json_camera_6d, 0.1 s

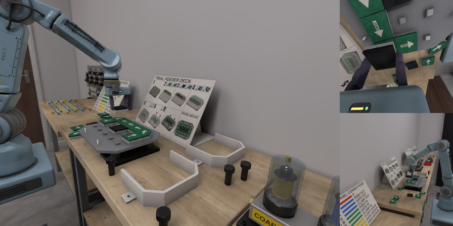R -250 -26 777, -2 97 25, -78 14 -61, 54. Base. Camera 315, 2 -97 -26
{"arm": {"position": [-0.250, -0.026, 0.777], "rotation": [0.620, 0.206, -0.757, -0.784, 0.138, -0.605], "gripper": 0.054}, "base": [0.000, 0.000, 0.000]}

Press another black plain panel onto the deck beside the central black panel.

{"arm": {"position": [-0.230, -0.011, 0.719], "rotation": [0.627, 0.205, -0.752, -0.779, 0.140, -0.612], "gripper": 0.045}, "base": [0.000, 0.000, 0.000]}
